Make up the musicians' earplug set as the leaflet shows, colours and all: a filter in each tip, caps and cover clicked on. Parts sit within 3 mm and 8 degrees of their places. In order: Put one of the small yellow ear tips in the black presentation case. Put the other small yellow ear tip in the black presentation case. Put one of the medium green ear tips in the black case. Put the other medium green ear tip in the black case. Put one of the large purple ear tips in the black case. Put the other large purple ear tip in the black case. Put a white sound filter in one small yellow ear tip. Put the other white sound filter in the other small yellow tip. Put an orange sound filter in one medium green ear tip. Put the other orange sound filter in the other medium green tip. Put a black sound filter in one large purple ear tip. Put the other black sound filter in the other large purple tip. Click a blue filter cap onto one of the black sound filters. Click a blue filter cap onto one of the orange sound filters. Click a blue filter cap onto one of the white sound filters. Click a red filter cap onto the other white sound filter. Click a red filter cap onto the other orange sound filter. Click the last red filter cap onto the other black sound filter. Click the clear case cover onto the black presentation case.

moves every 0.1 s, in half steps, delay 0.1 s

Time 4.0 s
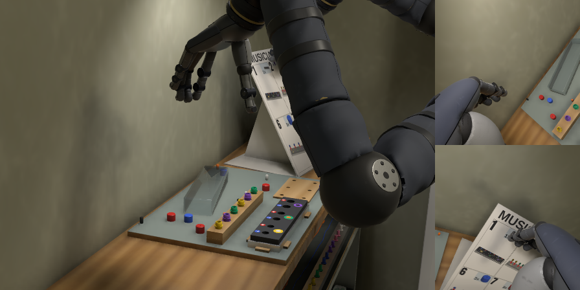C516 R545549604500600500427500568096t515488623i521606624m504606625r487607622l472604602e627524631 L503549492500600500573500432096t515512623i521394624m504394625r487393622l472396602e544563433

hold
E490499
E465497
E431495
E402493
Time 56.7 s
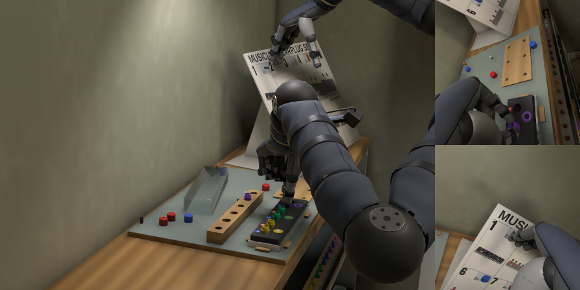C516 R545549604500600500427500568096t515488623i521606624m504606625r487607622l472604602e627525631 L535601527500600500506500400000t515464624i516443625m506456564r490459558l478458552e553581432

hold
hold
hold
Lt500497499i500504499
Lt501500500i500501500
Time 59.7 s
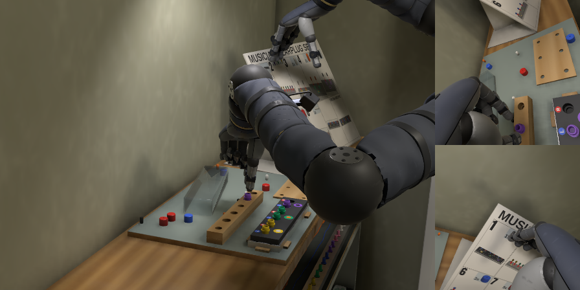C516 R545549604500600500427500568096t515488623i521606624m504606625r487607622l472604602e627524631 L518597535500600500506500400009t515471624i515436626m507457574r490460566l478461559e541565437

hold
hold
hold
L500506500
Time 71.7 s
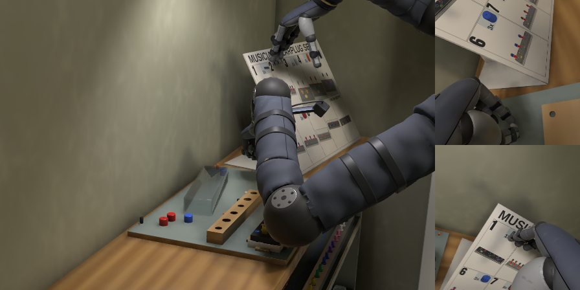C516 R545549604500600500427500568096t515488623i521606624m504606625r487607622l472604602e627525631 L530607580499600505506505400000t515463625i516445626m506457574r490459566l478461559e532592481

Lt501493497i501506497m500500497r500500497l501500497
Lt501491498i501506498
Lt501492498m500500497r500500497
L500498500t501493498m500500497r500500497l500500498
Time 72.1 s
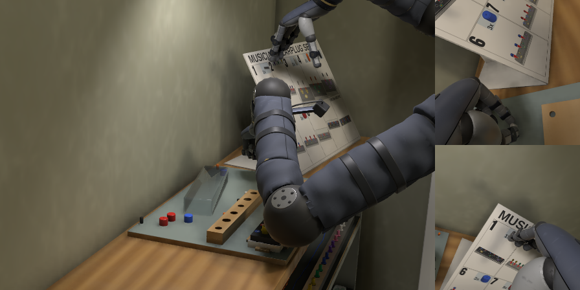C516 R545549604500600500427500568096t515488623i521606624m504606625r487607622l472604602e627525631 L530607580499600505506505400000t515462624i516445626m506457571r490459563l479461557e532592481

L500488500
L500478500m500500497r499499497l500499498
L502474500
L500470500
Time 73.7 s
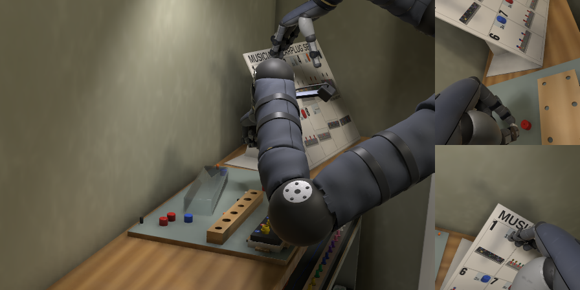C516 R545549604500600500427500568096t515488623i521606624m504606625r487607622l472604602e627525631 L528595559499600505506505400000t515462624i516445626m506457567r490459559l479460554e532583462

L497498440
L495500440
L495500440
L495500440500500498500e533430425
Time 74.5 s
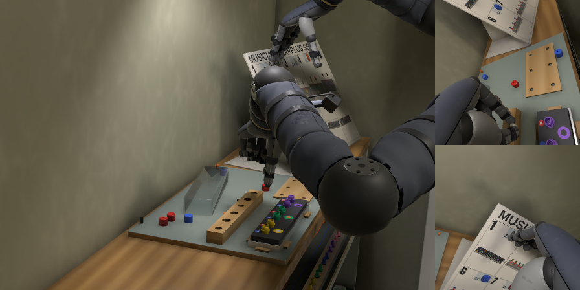C516 R545549604500600500427500568096t515488623i521606624m504606625r487607622l472604602e627525631 L526595534500600506506506400000t515462624i516445626m506457567r490459559l479460554e544567434

L495498442
L497498440
L497500444
L495500448
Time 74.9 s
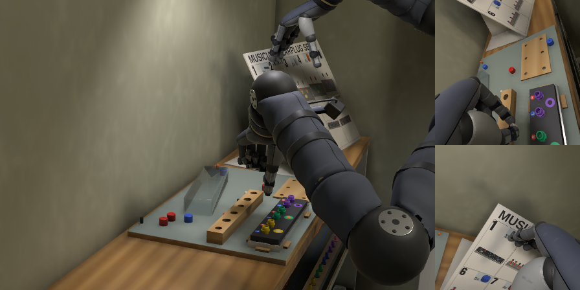C516 R545549604500600500427500568096t515488623i521606624m504606625r487607622l472604602e627525631 L525594521500600506506506400000t515462624i516445626m506457567r490459559l479460554e554581431

L495500450
L497500450498500500500
L497500450
L497500454e528506487
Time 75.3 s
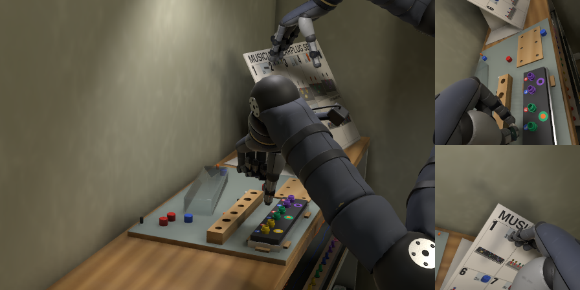C516 R545549604500600500427500568096t515488623i521606624m504606625r487607622l472604602e627525631 L525594510499600506506506400000t515462624i516445626m506457567r490459559l479460554e562589429

L497500458e526500485
L497500460
L497500462
L497504470
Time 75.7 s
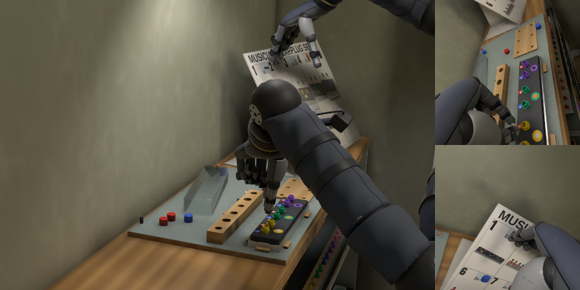C516 R545549604500600500427500568096t515488623i521606624m504606625r487607622l472604602e627524631 L524594501499600506506506400000t515462624i516445626m506457567r490459559l479460554e568591427

L498508478
L498514488
L498514494
L500508498
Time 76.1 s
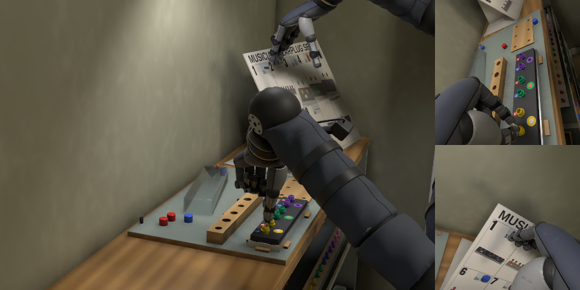C516 R545549604500600500427500568096t515488623i521606624m504606625r487607622l472604602e627524631 L523597496500600505506505400000t515462624i516445626m506457567r490459559l479460554e571593427

hold
hold
L498502502
L496504502
L496504502
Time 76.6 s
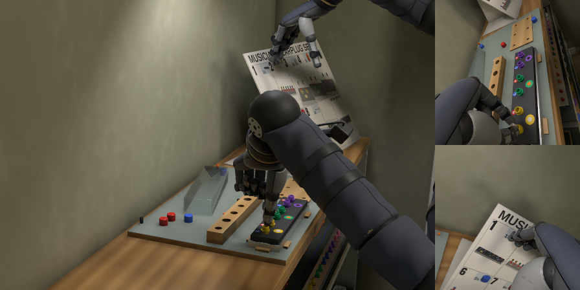C516 R545549604500600500427500568096t515488623i521606624m504606625r487607622l472604602e627524631 L523598496500600505506505400000t515462624i516445626m506457567r490459559l479460554e572593427

L498504500
Lt501495498i501508497m500499499l500499499
hold
hold
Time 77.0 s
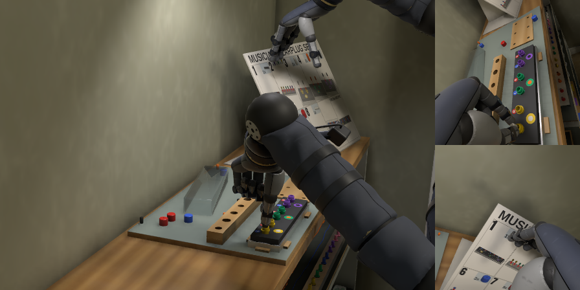C516 R545549604500600500427500568096t515488623i521606624m504606625r487607622l472604602e627524631 L523598496500600505506505400000t515462624i516445626m506456567r490459559l478460554e572593427

hold
hold
Li501505498
L500502502
hold
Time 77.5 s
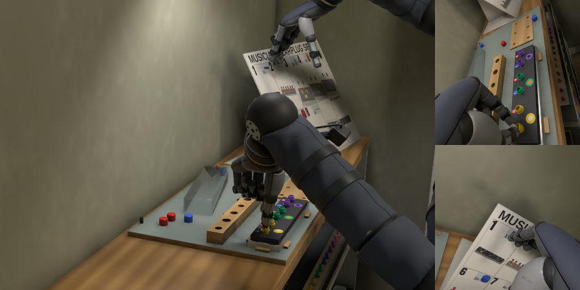C516 R545549604500600500427500568096t515488623i521606624m504606625r487607622l472604602e627524631 L523599496500600505506505400000t515463624i516446625m506456566r490458559l478459553e572593427

L500502500
L502502500
L502504500
hold
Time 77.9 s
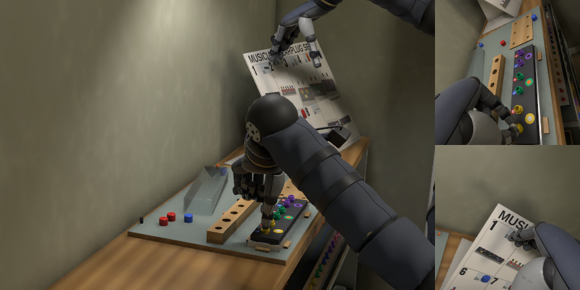C516 R545549604500600500427500568096t515488623i521606624m504606625r487607622l472604602e627524631 L523599497500600505506505400000t515463624i516446625m506456566r490458559l478459553e572594427

L500502500
hold
hold
L500500500
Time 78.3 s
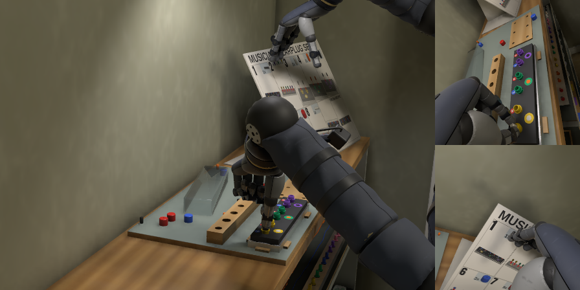C516 R545549604500600500427500568096t515488623i521606624m504606625r487607622l472604602e627524631 L523600497500600505506505400000t515463624i516446625m506456566r490458559l478459553e573594427

hold
Lt501495499i501505499
Lt500498500i500502500
Lt500501500i500499500
Lt500502500i500498500
Lt500504499i500497499
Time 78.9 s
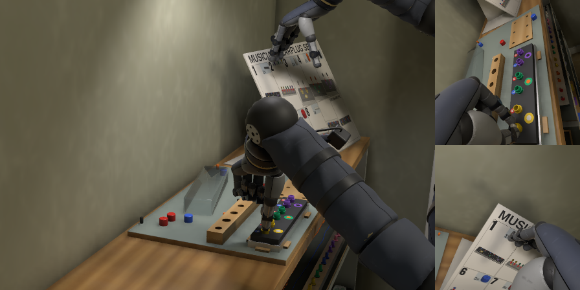C516 R545549604500600500427500568096t515488623i521606624m504606625r487607622l472604602e627524631 L523600497500600505506505400000t515463625i516445626m506456566r490458559l478459553e573594427

Lt500503500i499497500
Li499496500m500500501r500500501l500500501
Lm500500502r500500502
Li500497500l500500502
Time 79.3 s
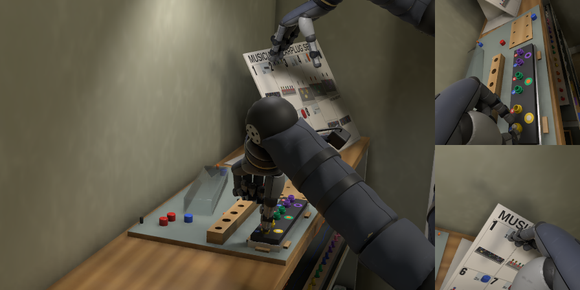C516 R545549604500600500427500568096t515488623i521606624m504606625r487607622l472604602e627524631 L523600497500600505506505400004t515467624i516442625m506456567r490459559l478459554e573594427

Lm500500502r500500502l501502503
Lm500500502r500500502l501502503
Lm500500502r500500502l501501503
Lm500500502r500500502
L500498500m500500502r500500502l500500502
L500490500m500500502r500500502
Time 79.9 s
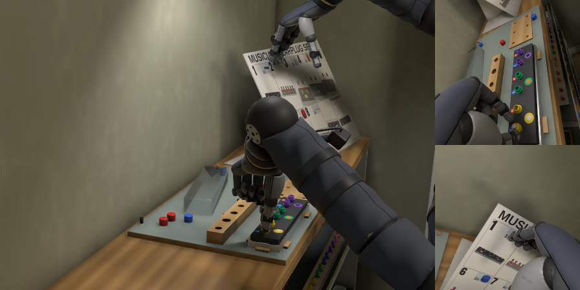C516 R545549604500600500427500568096t515488623i521606624m504606625r487607622l472604602e627524631 L523600497500600505506505400005t515467624i516439625m506456570r490459563l479461558e573594427

L500480500m500500502
L500474502m500500502r500501501
L500474506r500501501
L498480518
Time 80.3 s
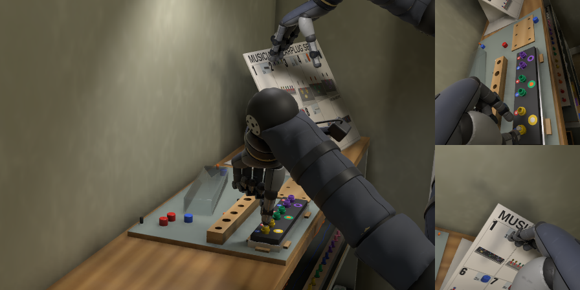C516 R545549604500600500427500568096t515488623i521606624m504606625r487607622l472604602e627524631 L523596497500600505506505400005t515467624i516439625m506456573r490459565l478461559e570592427

L499490532500502500500m500501501
L497496540500508500500
L497498546500514500500
L497500550500516500500
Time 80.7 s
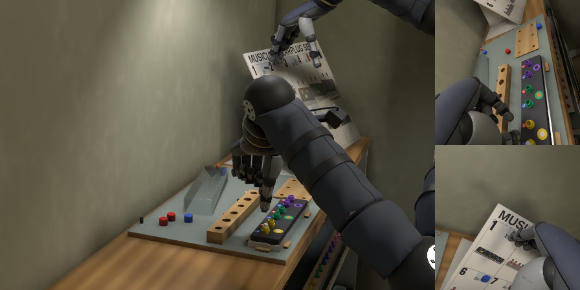C516 R545549604500600500427500568096t515488623i521606624m504606625r487607622l472604602e627524631 L522593503500600505503505400005t515467624i516439625m506456574r490460566l478461559e565588428

L497500552502518500500
L495500554502518500500
L495498556502518500500
L495498558502520502500e450428509
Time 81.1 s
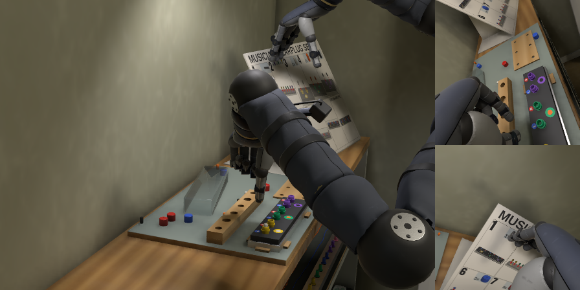C516 R545549604500600500427500568096t515488623i521606624m504606625r487607622l472604602e627524631 L521593514501600505490505401004t515467624i516439625m506457574r490460566l478461559e555580429

L495500556502520502500
L497500550502516500500
L497498542502514500500
L495498536502512500500e473320531
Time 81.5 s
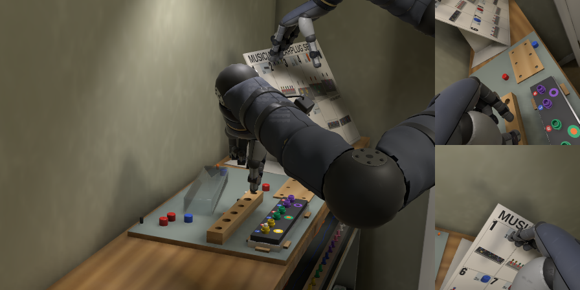C516 R545549604500600500427500568096t515488623i521606624m504606625r487607622l472604602e627525631 L520593526501600505476505403004t515467624i516439625m506457574r490460566l478461559e544560432

L493498544502514500500e473348555
L495502556502518500500
L495502558502518500500
L495500556502518500500
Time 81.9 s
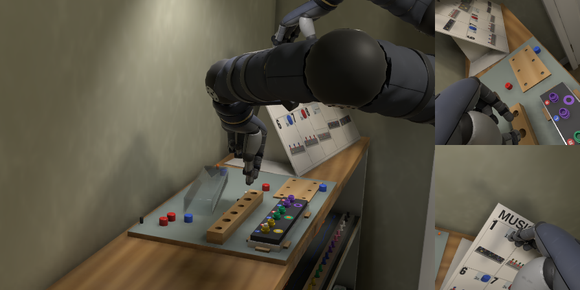C516 R545549604500600500427500568096t515488623i521606624m504606625r487607622l472604602e627525631 L519593536502600504465504407004t515467624i516439625m506457574r490460566l478461559e538528443

L497500552502518500500
L499500548502516500500
L499506540502514500500
L499512530502512500500
